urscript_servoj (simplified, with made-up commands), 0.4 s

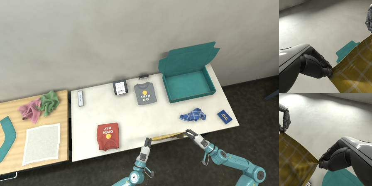R joints 116 56 -64 119 45 -37 54, 638 -118 289, 68 48 -55, 45 32 83, 0, tips 14 40 125, 22 50 126, 3 49 126. L joints 122 56 -70 123 35 -47 66, 639 126 289, 75 -37 -55, -49 25 -83, 0, tips 15 -39 126, 21 -50 126, 4 -47 126. Torso joints 73. Base. Camera 483 162 1344, 43 -3 -90, -18 -98 -5
right: servoj([2.0262, 0.9855, -1.1246, 2.0821, 0.7886, -0.6392, 0.9416])
right: rq_move(255)
right: set_thumb([0.014, 0.040, 0.125])
right: set_index([0.022, 0.050, 0.126])
right: set_middle([0.003, 0.049, 0.126])
left: servoj([2.1242, 0.9764, -1.2234, 2.1504, 0.6054, -0.8181, 1.1537])
left: rq_move(255)
left: set_thumb([0.015, -0.039, 0.126])
left: set_index([0.021, -0.050, 0.126])
left: set_middle([0.004, -0.047, 0.126])
set_torso([0.073])
set_base([0.000, 0.000, 0.0000])

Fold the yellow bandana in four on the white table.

right: servoj([1.9285, 1.0138, -1.1235, 2.1361, 0.7088, -0.6304, 0.9763])
right: set_thumb([0.016, 0.053, 0.121])
right: set_index([0.021, 0.043, 0.123])
right: set_middle([0.004, 0.043, 0.124])
left: servoj([2.0344, 1.0123, -1.2320, 2.2038, 0.5407, -0.8033, 1.1746])
left: rq_move(254)
left: set_thumb([0.016, -0.051, 0.122])
left: set_index([0.020, -0.043, 0.123])
left: set_middle([0.004, -0.044, 0.125])
